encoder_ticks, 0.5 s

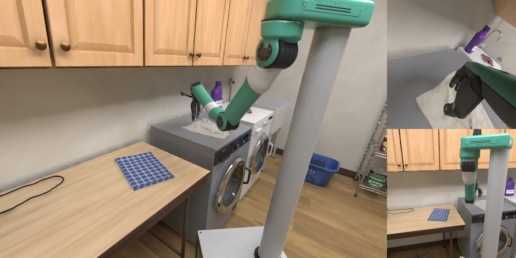R joints 71 28 86 -23 -84 38, 249 -673 939, 1 0 -100, -37 -93 0, 50, tips 21 23 153, 30 93 154, 6 93 155. Camera 517 780 1393, -17 -92 -35, -99 15 8
2852,2362,3021,1789,1095,2479,50,21,23,153,30,93,154,6,93,155

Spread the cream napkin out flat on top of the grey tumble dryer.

2895,2335,3016,1931,1197,2265,50,21,23,153,30,93,154,6,93,154
